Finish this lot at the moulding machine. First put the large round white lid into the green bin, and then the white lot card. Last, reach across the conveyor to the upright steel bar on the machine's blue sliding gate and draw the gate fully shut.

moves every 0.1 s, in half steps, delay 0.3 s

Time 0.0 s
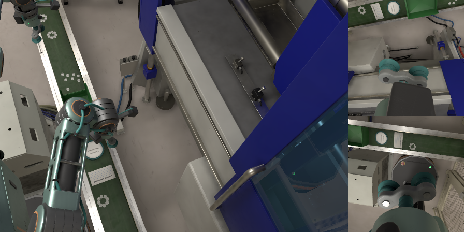C561 R475738361500600510570507429040e459684285 L409732452506600502504498600040e402674378

hold
R500504500 L500504500
R500518500e500518500 L500518500e500518500
R500534500e500536500 L500534500e500536500
R502546500e504544499 L500546500e502544500
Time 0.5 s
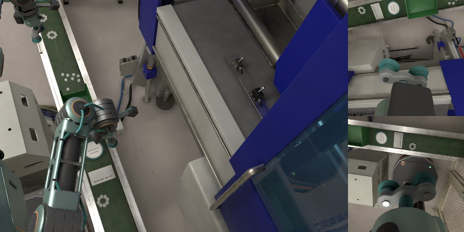C561 R475738361500600510570507429040e459684285 L409732452506600502504498600040e402674378

R502550500e508544498 L500550500e506542499
R500544498e504540499 L502544498e504540499
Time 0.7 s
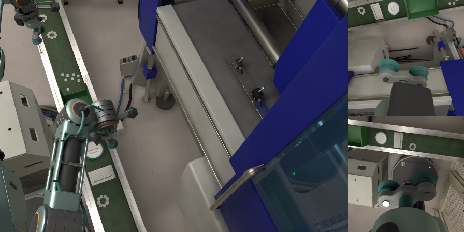C561 R475742361500600510570507429040e460688285 L409736452506600502504498600040e402678378

R500538498e500538500 L500538498e502540500
R498538500e498540500 L498538500e500540500
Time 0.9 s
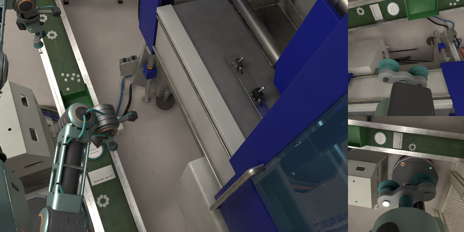C561 R475747361500600510570507429040e460690284 L409741452507600502504498600040e402681378

R498532500e494538501 L500532500e492538500
R500516500e490524500 L500516500e490526500
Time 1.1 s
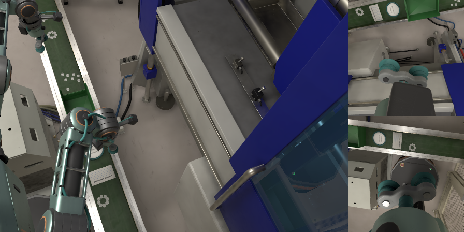C561 R475753361500600510570507429040e461697284 L409746452506600502504498600040e403688378

hold
hold
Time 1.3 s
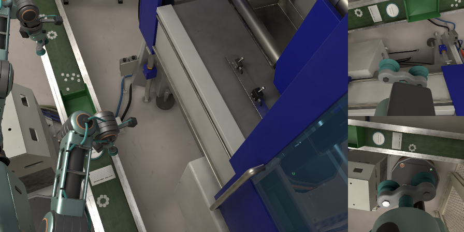C561 R475756361500600510570507429040e460702284 L409750452506600502504498600040e402692378

hold
hold
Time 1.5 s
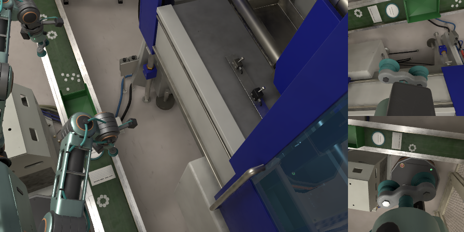C561 R475757361500600510570507429040e459703284 L409751452506600502504498600040e402693378

hold
L500500500e491498498
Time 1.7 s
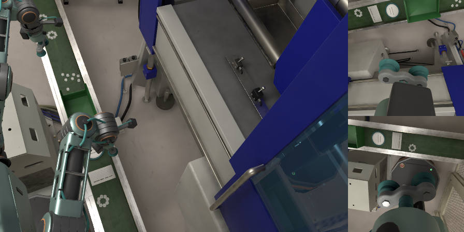C561 R475757361500600510570507429040e459703284 L409751452506600502504498600040e402693378

Le482494494
Le477492491
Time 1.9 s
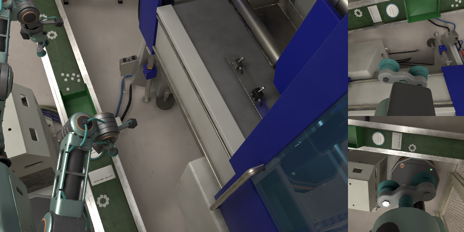C561 R475757361500600510570507429040e459703284 L409751452506600502504498600040e402693378

R497498495 L502508498502502500500
R492494490 L503520497504504499500
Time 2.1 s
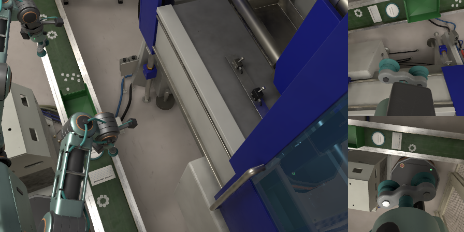C561 R475757361500600510570507429040e459703285 L409751452507600502504498600040e400692377

R487488480 L508538492508510498500
R479482470502498500500 L511556487512514497500
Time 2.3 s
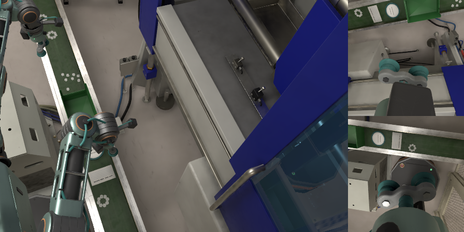C561 R474757361500600510570507429040e459702284 L409751452507600502504497600040e399692376

R470476460 L513576485514518499500
R466472450502498498500 L516590482518522498500
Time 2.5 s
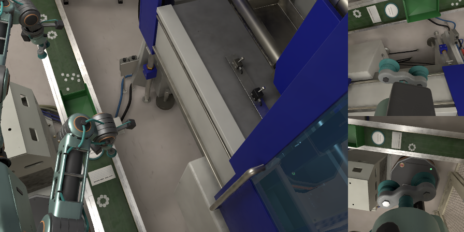C561 R473755359500600510570507429040e459701282 L410756451508600505508495600040e403693374

R464470449502498498500 L516596482520522496500
R462470449502498500500 L516598480520522496500
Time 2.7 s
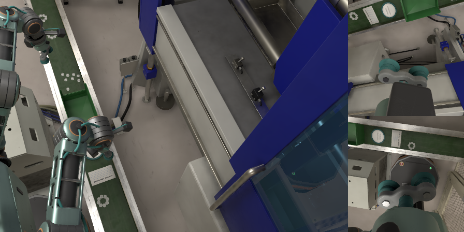C561 R471754356500599511571508430040e459701279 L411762450509599508513491599040e407695373

R462470449502498500500 L516600480520524498500
R464470449 L518600480520524498500e531520499
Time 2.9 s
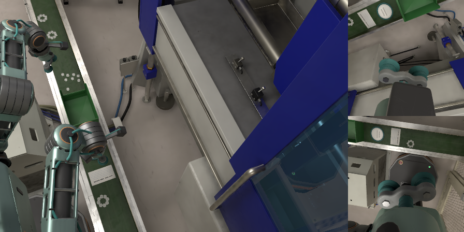C561 R467750350501599512571507430040e459699273 L413772448511598514521484596040e415698370

R464470451502498500500 L518600482520524498500e521516510
R460468450 L516600480518522498500e534528523
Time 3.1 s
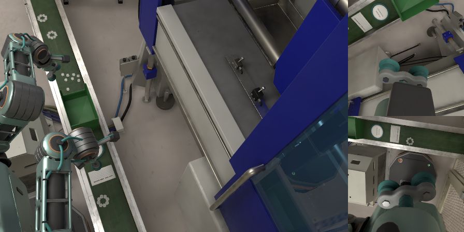C561 R462746343502599513572508431040e458696263 L415786445514597522532475592040e424704368

R462470451500498500500 L516598480516522500500e546542533
R464470451500498500500 L518600482513524501500e551550544
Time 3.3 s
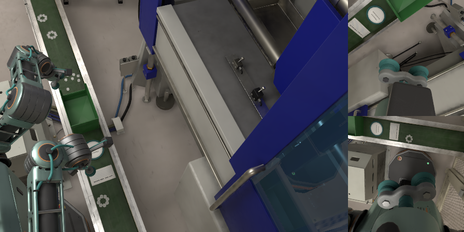C561 R458743337502599514572508431040e457695257 L417798443517595527540468586040e426706370

R467472454502498500500 L518600482509524502500e550560550
R471476461 L518600482507522503500
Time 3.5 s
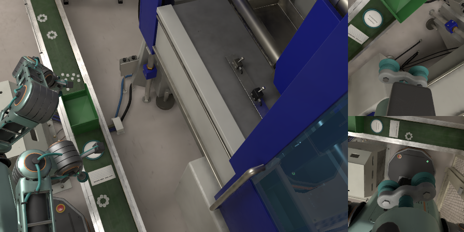C561 R454740333502599515573508432040e456694255 L419806442519593530545464582040e429708371

R477482470500498498500 L518602482505522503500
R485488481 L518600482503524505500
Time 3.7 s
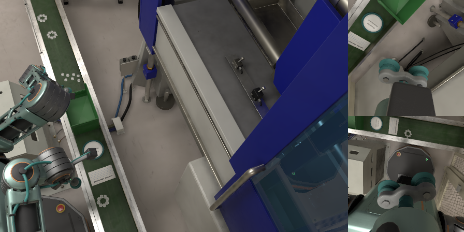C561 R450736326503599516573509432040e453693247 L421820439522592533555461574040e437717379

R494494491 L518600482503524505500
L518598482503522503500e546596522
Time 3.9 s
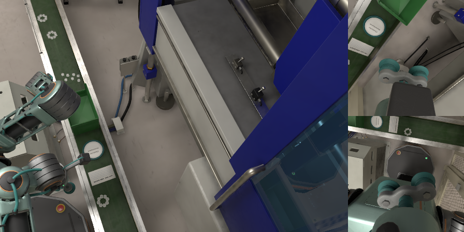C561 R447734322503599516574508433040e451693243 L423831437523592533562460568040e443725384

R500500500 L518600480503522503500
L518600480505524505500
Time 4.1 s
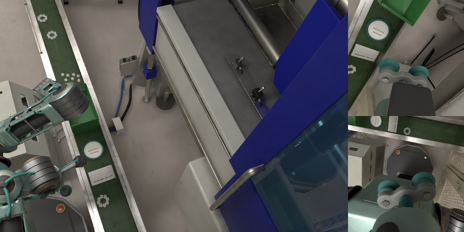C561 R446733321504599516574508433040e450693242 L425843435524592532569461561040e448735388

L518600482505524505500
L518600482503524503500e519586502
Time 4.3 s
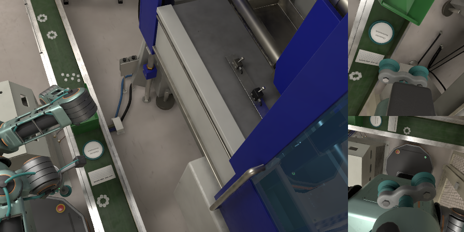C561 R446733321503599516574508433040e450692242 L427854433525592530574462555040e452746390

L518600480503524503500e511578504
L518600480505522503500e506572507
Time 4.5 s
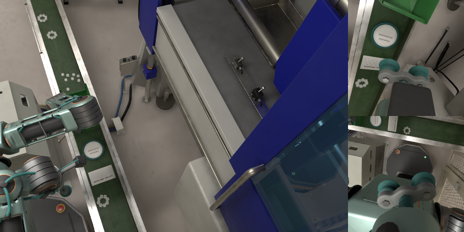C561 R446733321503599516574508433040e450692242 L429865431526592530580463547040e456758389

L518598482505522505500e505572503
L516598482505524505500
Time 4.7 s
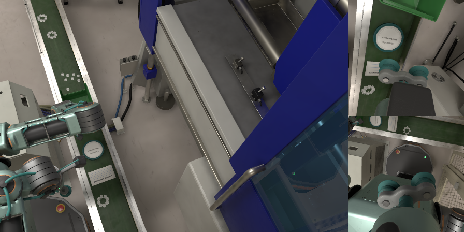C561 R446733321503599516574508433040e450693242 L431874429527592528584463541040e457762390

L514588482507522503500e499572496
L513574485506518501500e494556508
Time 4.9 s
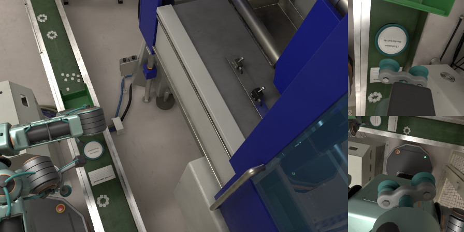C561 R446733321503599516574508433040e450692242 L434888427528592527588464531040e458775391

L510556490502512502500e495540505
L506536492502508502500e499528494
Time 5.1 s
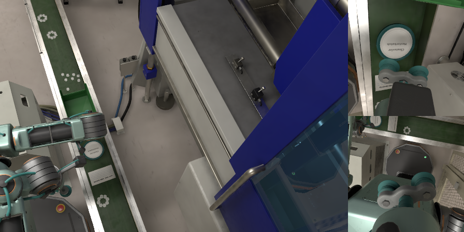C561 R446733321503599516574508433040e450692242 L435898425529592527591465522040e458784390

L503518495e499514496
hold
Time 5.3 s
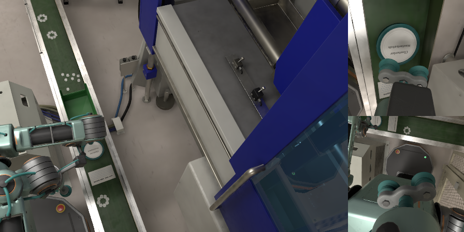C561 R446733321503599515574508433040e450693242 L437905424530592526592465517040e457789391

hold
L502508500497500507460
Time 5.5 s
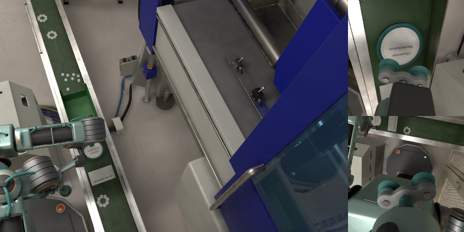C561 R446733321503599515574508433040e450692242 L437907423530591527592465515040e457791390

L506518501497500513500
L511530502494498520500
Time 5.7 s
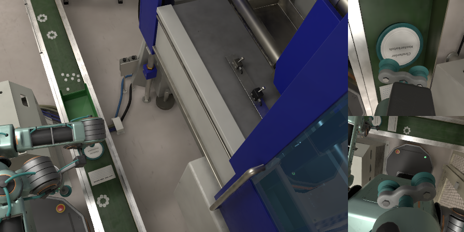C561 R446733321503599516574508433040e450692242 L437908423530591527592465515040e457791391

L517542502494498528500
L517546502493498532500
